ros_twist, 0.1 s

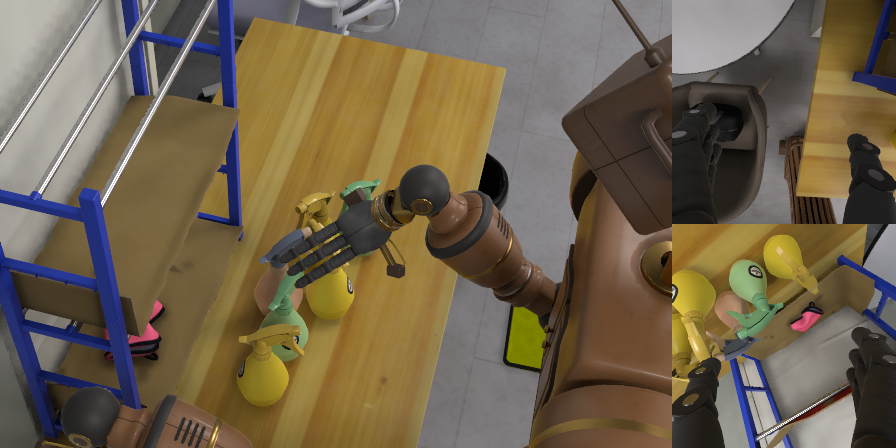R 517 -222 302, 63 9 -77, 35 85 39, 126, tips 0 -75 145, 23 74 146, 0 74 146, -23 74 146. L 700 235 222, 0 0 -100, 0 -100 0, 126, tips 0 76 145, 23 -74 147, 0 -74 147, -23 -74 147. Camera 278 818 1640, 13 -63 -76, -97 -25 4

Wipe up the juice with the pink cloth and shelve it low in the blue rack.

finished: true
